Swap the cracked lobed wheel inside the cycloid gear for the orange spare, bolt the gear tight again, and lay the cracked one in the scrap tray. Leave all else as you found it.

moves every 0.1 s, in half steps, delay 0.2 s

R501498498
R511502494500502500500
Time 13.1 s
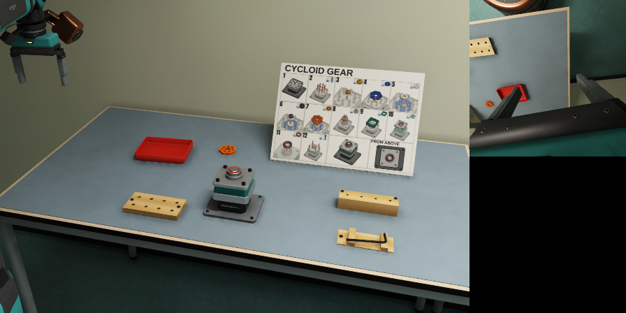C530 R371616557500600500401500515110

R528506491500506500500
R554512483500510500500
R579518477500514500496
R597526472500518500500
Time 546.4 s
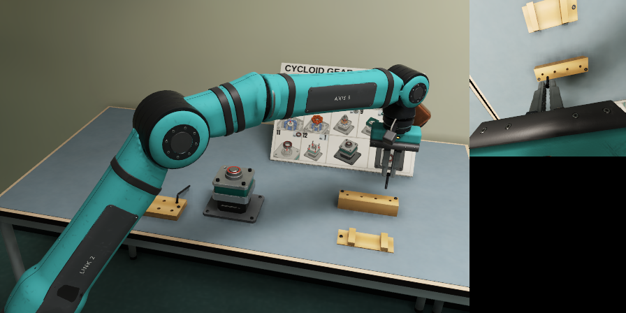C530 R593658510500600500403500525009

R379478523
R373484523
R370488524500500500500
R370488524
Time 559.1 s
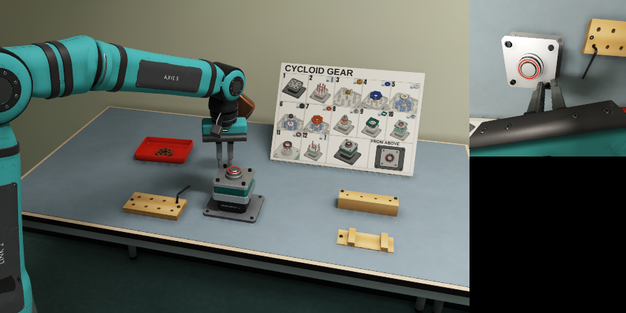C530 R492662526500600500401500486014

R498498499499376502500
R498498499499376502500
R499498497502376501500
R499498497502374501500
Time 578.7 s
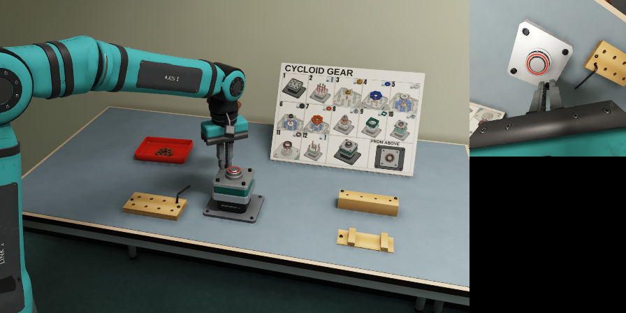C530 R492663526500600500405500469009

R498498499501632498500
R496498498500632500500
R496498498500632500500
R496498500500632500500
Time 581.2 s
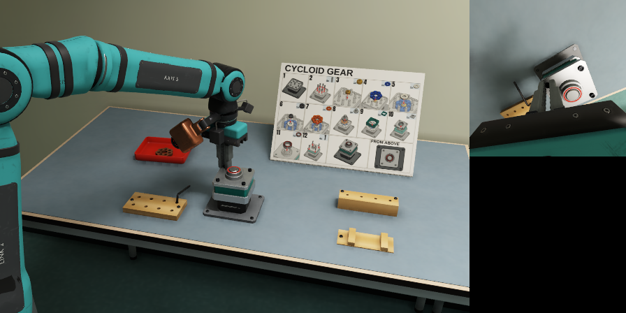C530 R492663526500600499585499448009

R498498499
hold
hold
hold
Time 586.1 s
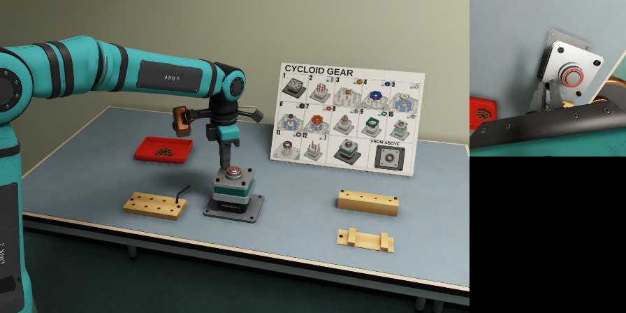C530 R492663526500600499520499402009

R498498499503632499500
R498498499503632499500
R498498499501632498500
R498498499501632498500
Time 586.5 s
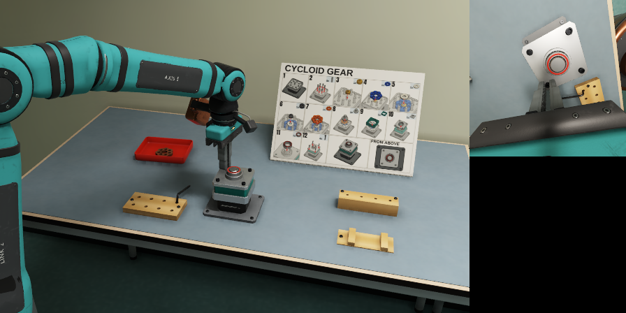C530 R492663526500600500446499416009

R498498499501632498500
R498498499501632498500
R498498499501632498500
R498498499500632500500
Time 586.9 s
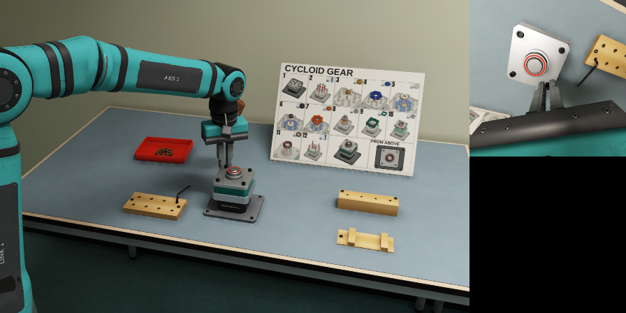C530 R492663526500600500402500479009

R498498499500632500500
R496498498500632500500
R496498498498632499500
R496498498498632499500
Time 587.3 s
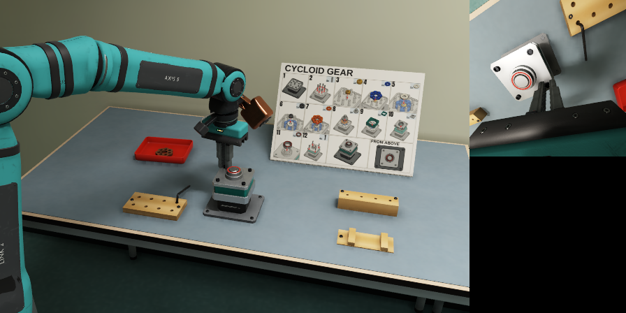C530 R492663526499600500415499553009

R496498498498632499500
R496498498500632500500
R496498498500632500500
R496498498500632500500
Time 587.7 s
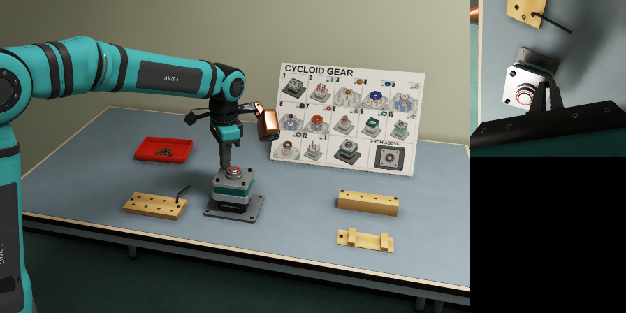C530 R492663526500600500477500597009

R496498498499632502500
R496498498499632502500
R496498498499632502500
R499498497499632502500
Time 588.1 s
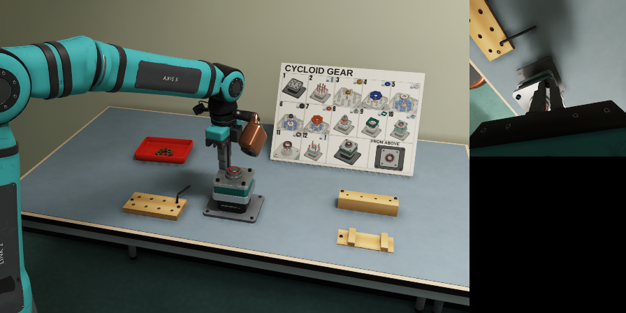C530 R492663526501600501552499585009

R497498497499632502500
R497498497499632502500
R496498498499634502500
R496498498499626502500
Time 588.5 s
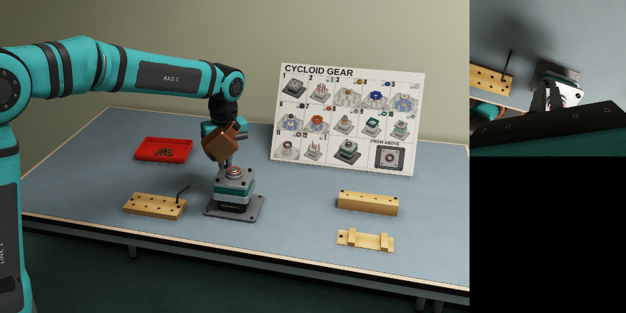C530 R492663526500600500597500524009

R496498498500590500500
R496498498500548500500
hold
hold
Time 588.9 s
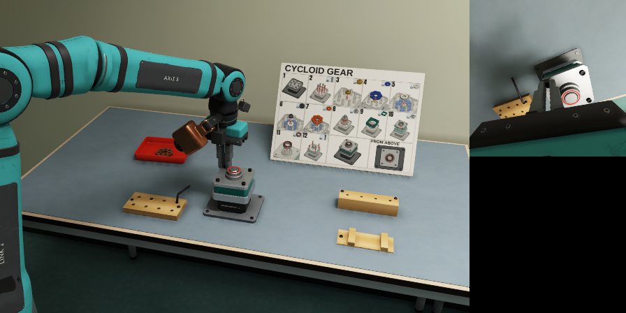C530 R492663526500600500589500454009

hold
hold
R496498498500498500514
R496498498500498500506
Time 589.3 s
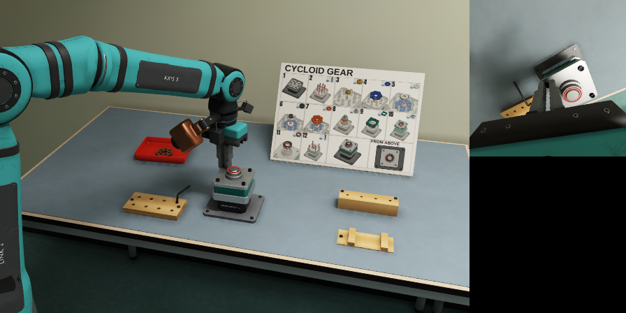C530 R492663526500600500585500448008

hold
hold
R498496499502478501500
R498496499502440501500
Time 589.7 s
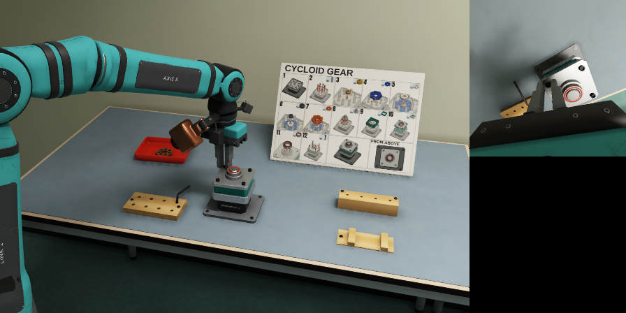C530 R492663526500600500586500448014

R498498499500404500500
R498498499500384500500
R500498500500378500500
R500496500500378500500
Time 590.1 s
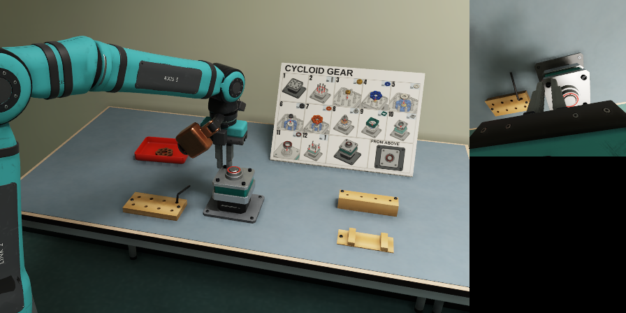C530 R492663526500600500598500482014

R499496497501378498500
R499496497501378498500
R497496497501376498500
R498496499500376500500
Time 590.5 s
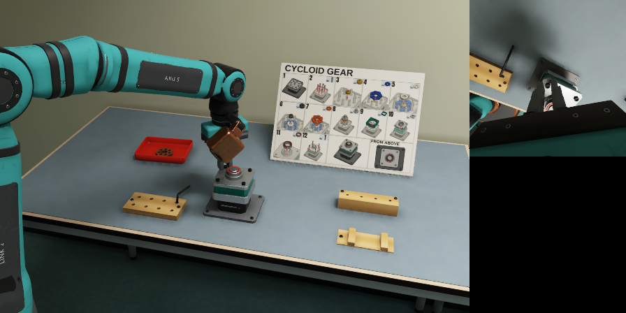C530 R492663526500600500586500551014

R498496499500376500500
R498498499501378498500
R498498499501378498500
R498498499501378498500
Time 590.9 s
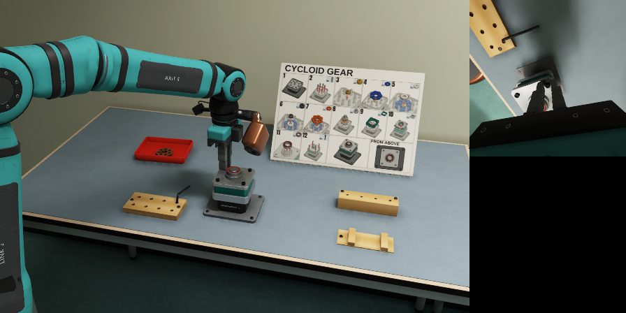C530 R492663526499600500529500596014

R498498499500398500500
R498498499500436500500
hold
hold
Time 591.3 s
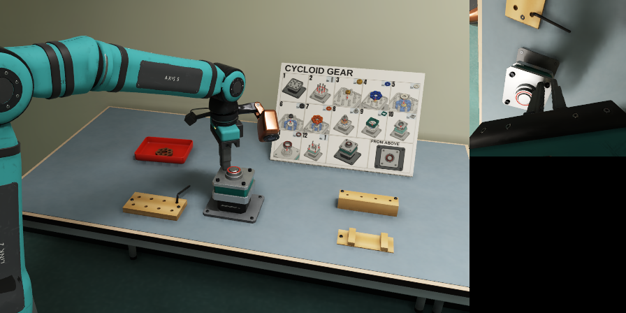C530 R492663526500600500464500593014

hold
hold
R499492497500498500500
R496486498500494500504
R487480499500484500500
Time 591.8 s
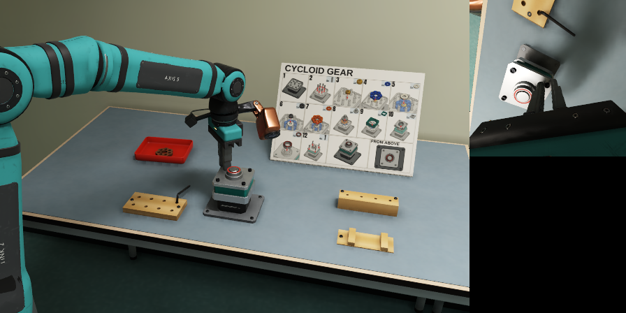C530 R492663526500600500458500591014

R474476499497476501500
R458476500495468502500
R447478504492462503500
R444492503489460506500
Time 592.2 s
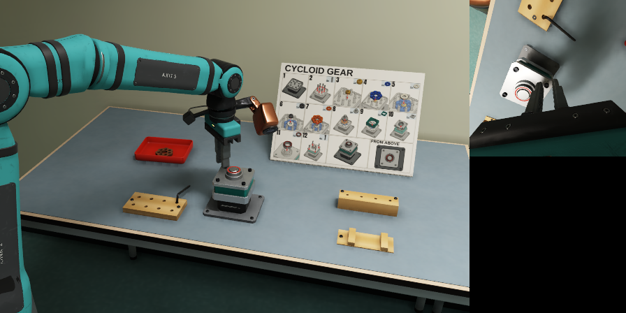C530 R490660526500600499449501586018

R446506502487460509503
R451520502486460511500
R455526501485460513494
R455526501485460513500
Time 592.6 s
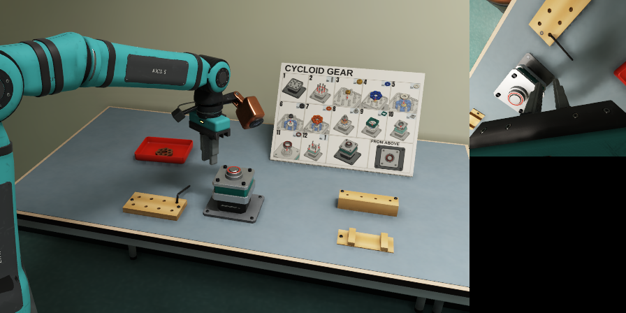C530 R481660527497600492431504572021

R456526500485460513500
R456524500485462513500
R456524500485462513500
R456524500485462513500
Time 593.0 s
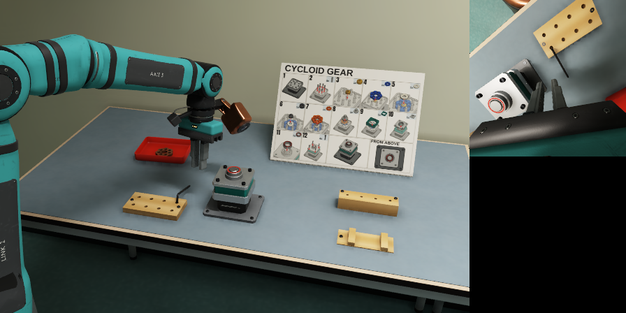C530 R474665527493598482415504553016

R459526499485464513500
R467526496491474509500
R478526494496484505500
R484524492499492502500
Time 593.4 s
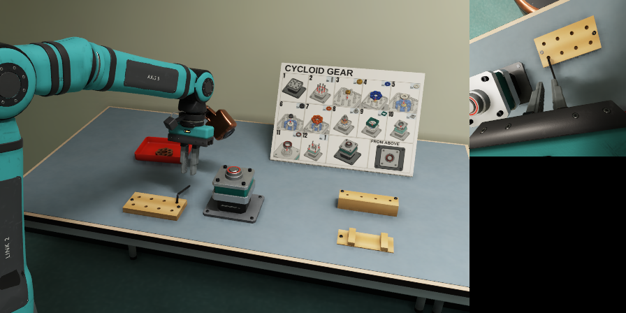C530 R467669527491595472406501533016

R486526491500494500500
R489528490500496500500
R489526490500496500500
R491522491500496500500
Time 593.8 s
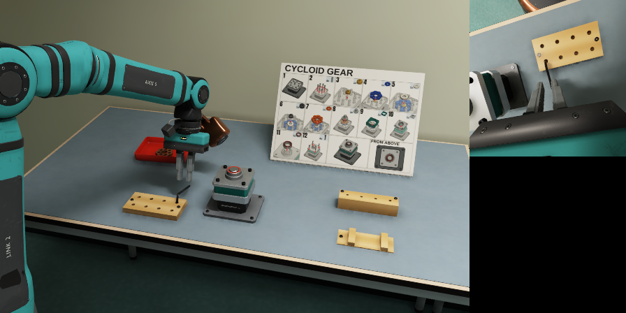C530 R464674526492595470404500528016

R492518494
R495510497
hold
R498500499
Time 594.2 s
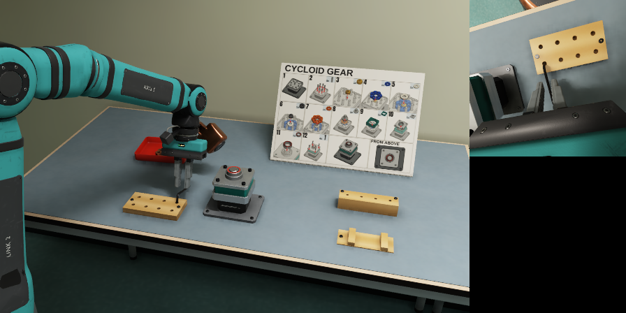C530 R463678525492595470403500526016

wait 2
R498500499
R499502497500500500503
R497506497
R498510495500500500497
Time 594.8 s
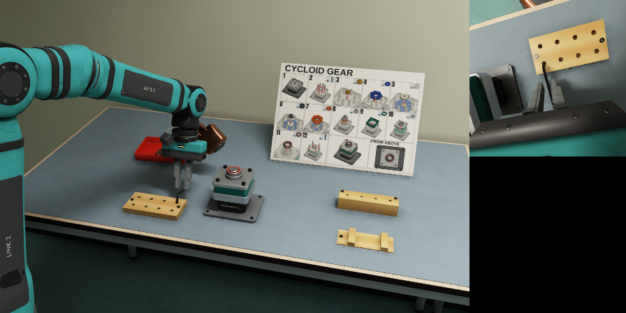C530 R463679525492595470403500526016

R498512495
R498512495
R498510495
R498508495
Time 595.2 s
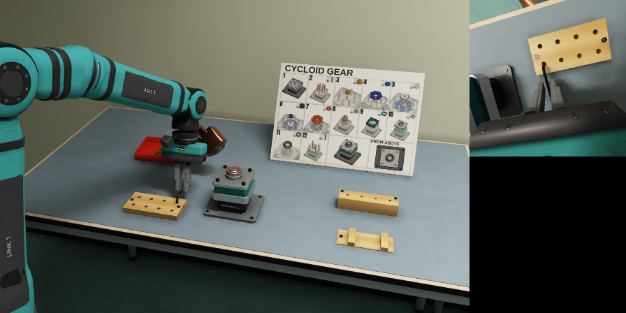C530 R463681525492595470403500526013

hold
hold
hold
hold
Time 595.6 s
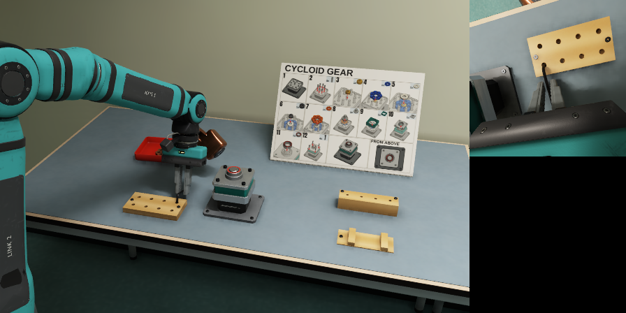C530 R463683524492595470403500526013

R498498499500500500488
hold
hold
hold
hold
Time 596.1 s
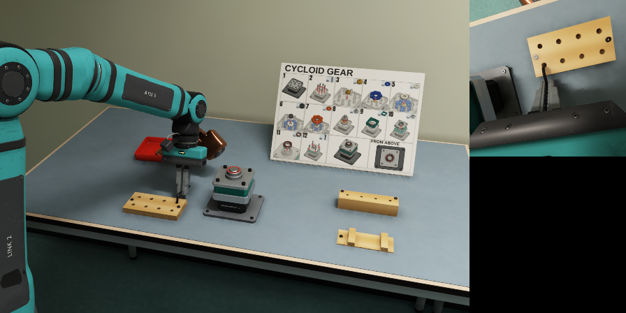C530 R463683524492595469403500525004

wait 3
R499494502
R499490502
R500484504
R499478506
R501470507505500498500
R502462510508500497500
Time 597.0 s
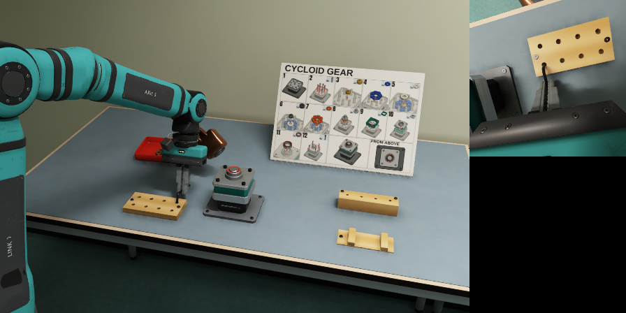C530 R463682524492595469403500526004

R503448512515498496500
R505432513522498495500
R515420516528500493500
R524414520528500493500
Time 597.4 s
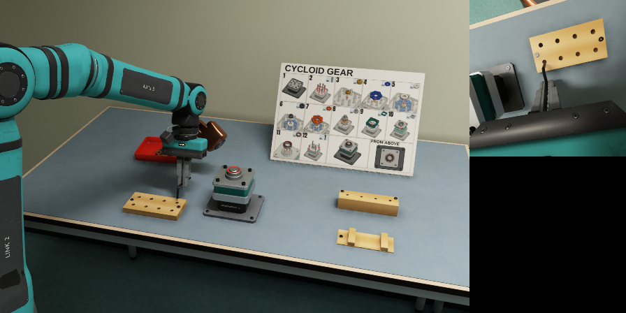C530 R464676526493596473403500525004

R537410524528500493500
R545410527526500492500
R553420523523500493500
R560436519518500495500
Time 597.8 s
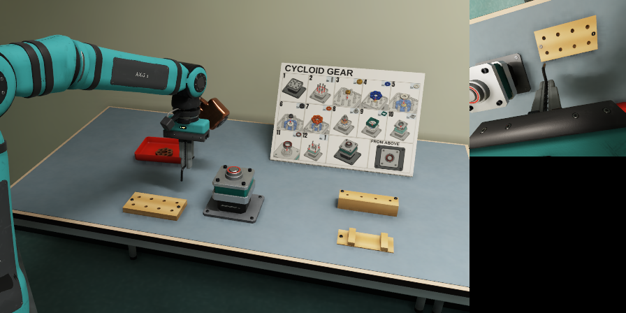C530 R467663530497599488403500525004

R568462514
R574482508505500498500
R577494505
R576498502
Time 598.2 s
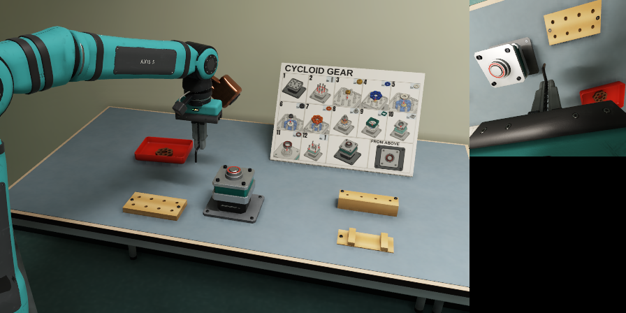C530 R477651533500600499403500525004

R561502502
R546504501
R525508498
R514510498
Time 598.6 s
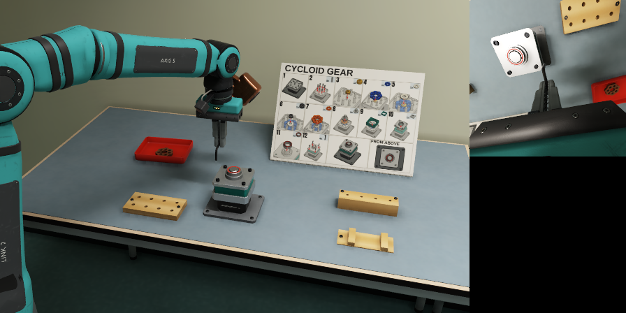C530 R490651534500600500403500525004

R505510498
R501508498
R499504497
hold
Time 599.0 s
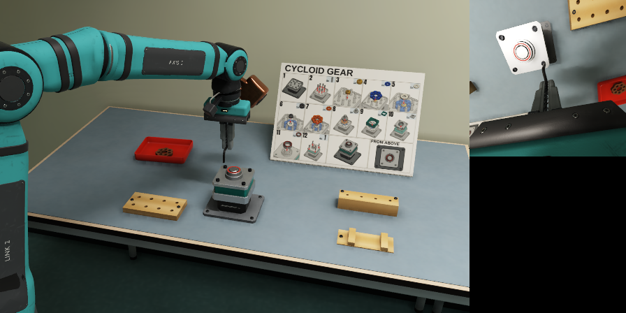C530 R494653534500600500403500525004

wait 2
R498498499
R501500498
R501502498
R501502498
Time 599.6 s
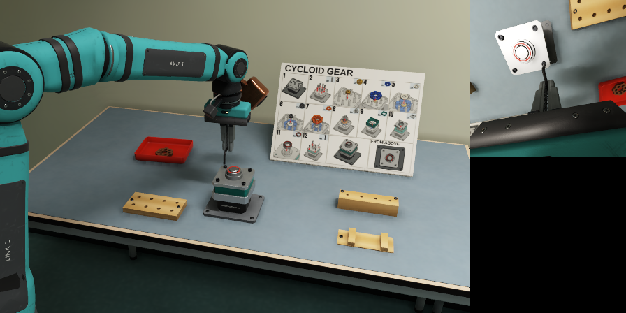C530 R494654534500600500403500525004

hold
hold
hold
R498498499
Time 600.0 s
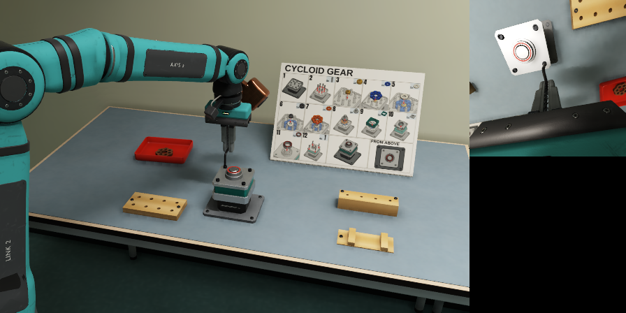C530 R495655534500600500403500525004

R498500499
hold
R499502497
hold
R499502497
R498502499
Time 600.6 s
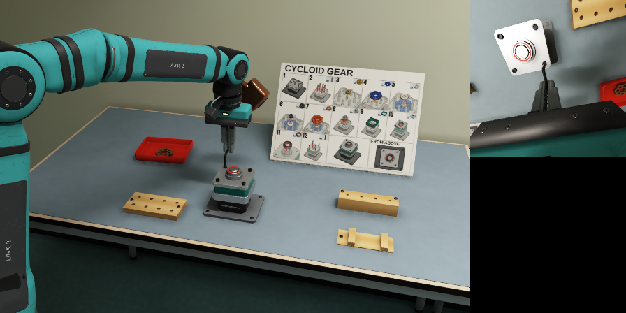C530 R495655534500600500403500525004

R498504499
hold
R499506497
hold
hold
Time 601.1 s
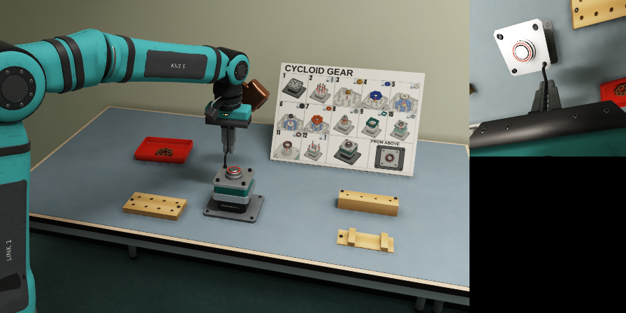C530 R495656534500600500403500525004

R497504497
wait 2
R500504496500510500500
R503504495500520500500
R505504494500526500500
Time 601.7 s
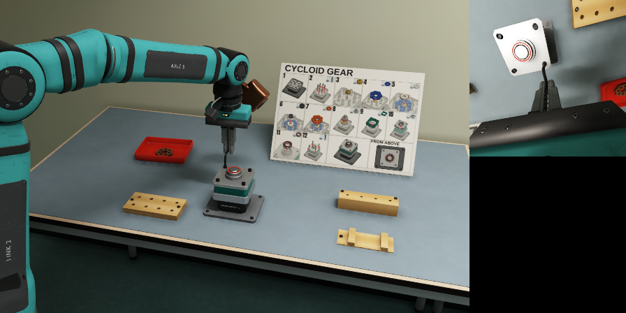C530 R495656534500600500403500525004

R508502493500528500500
R506502492500530500500
R505502494500530500500
R505502494498530499500
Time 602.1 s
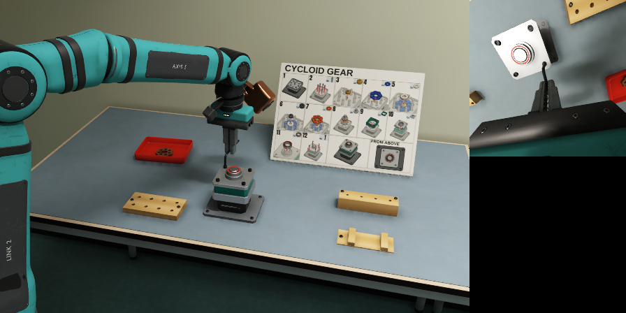C530 R496656534500600500408499539004

R505504494498528499500
R506502492498528499500
R504500491500528500500
R503498493500520500500
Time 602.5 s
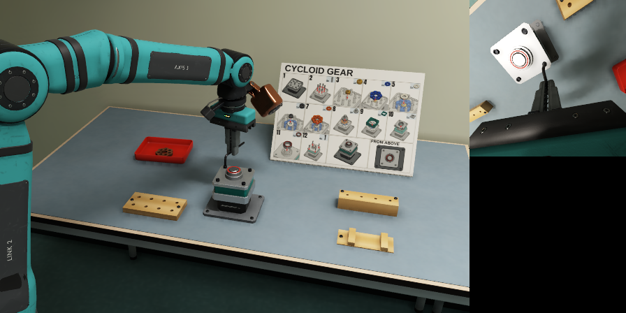C530 R497657533500600500416500555004

hold
R500498496498504499500
hold
hold
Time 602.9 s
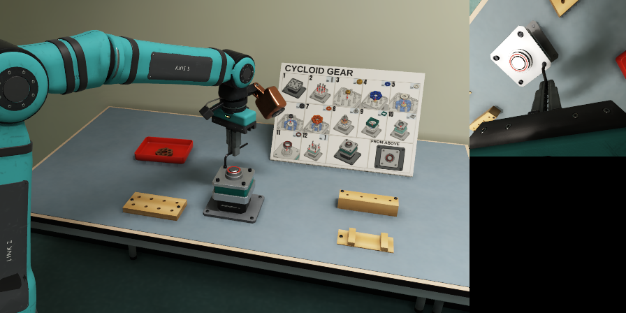C530 R498657533500600501422499563004

R501498494498510499500
R502498492498520499500
R502498490498528499500
R502498490497530501500
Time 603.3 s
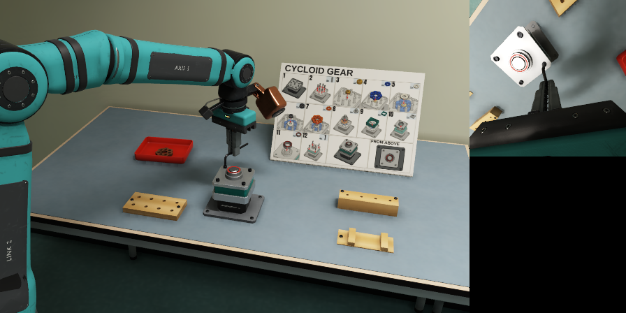C530 R498657532500600501424500565004

R503498488497530501500
R503498488497530501500
R503498488497530501500
R503498488497530501500
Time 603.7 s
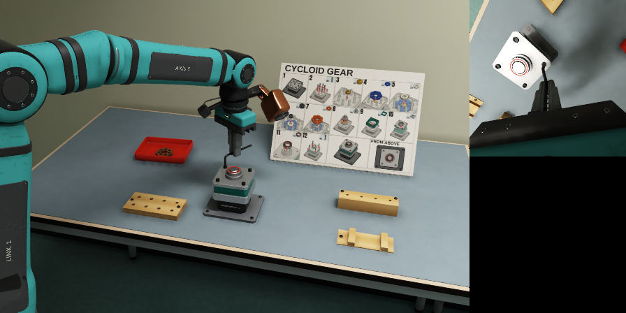C530 R499657531500600501436500577004

R503498488499530502500
R503498488500530500500
R502496490498522499500
hold
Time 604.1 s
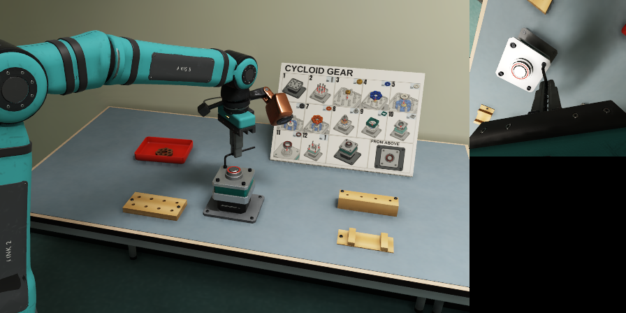C530 R500656530500600501450499587004

hold
hold
hold
R499498493499510502500
R501498489499520502500
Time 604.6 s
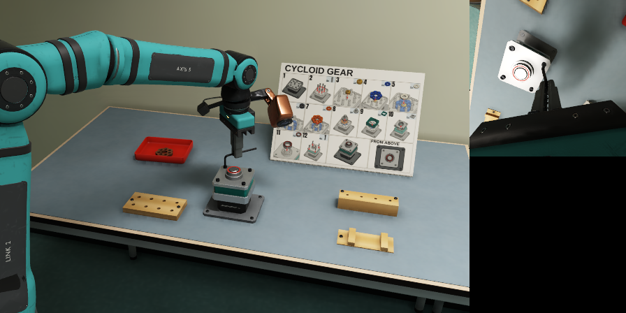C530 R500656530500600501456500590004

R501498487500528500500
R500498487498530499500
R500498487498532499500
R500498487497532501500
